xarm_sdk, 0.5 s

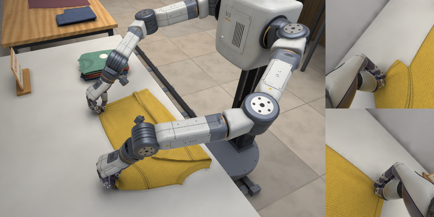R 720 -53 17, 3 0 -100, 99 12 3, 0, tips 14 38 125, 21 52 126, 4 51 126, -12 47 122, -28 49 109. L 759 274 17, 3 -1 -100, -92 40 -4, 0, tips 14 -37 125, 21 -51 126, 5 -49 126, -12 -47 122, -28 -49 109. Base. Camera 795 717 685, -32 -67 -67, -90 43 0
right.set_servo_cartesian([720.1, -53.3, 17.0, 178.1, 0.0, 96.8])
right.set_gripper_position(0)
right.move_thumb(14.4, 37.8, 125.4)
right.move_index(21.4, 51.6, 126.0)
right.move_middle(4.1, 51.3, 125.9)
right.move_ring(-12.3, 47.3, 122.1)
right.move_little(-28.0, 49.3, 109.2)
left.set_servo_cartesian([758.7, 273.9, 16.9, -178.0, -0.1, -113.3])
left.set_gripper_position(0)
left.move_thumb(14.4, -37.1, 125.3)
left.move_index(21.1, -50.6, 125.7)
left.move_middle(4.7, -49.2, 125.9)
left.move_ring(-12.5, -47.1, 121.8)
left.move_little(-27.9, -48.9, 109.4)
base.move(0.0, 0.0, 0.0)

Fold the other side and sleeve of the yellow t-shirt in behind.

right.set_servo_cartesian([721.3, -53.3, 19.0, 178.3, 0.1, 96.8])
right.move_thumb(17.4, 64.2, 114.6)
right.move_index(19.5, 36.6, 120.0)
right.move_middle(4.6, 45.0, 122.4)
right.move_ring(-12.3, 47.7, 122.0)
right.move_little(-27.9, 49.5, 109.2)
left.set_servo_cartesian([760.0, 274.6, 19.0, -178.2, -0.1, -113.3])
left.set_gripper_position(2)
left.move_thumb(17.5, -62.6, 115.3)
left.move_index(19.5, -36.9, 120.2)
left.move_middle(4.5, -42.3, 122.5)
left.move_little(-27.8, -49.7, 109.4)
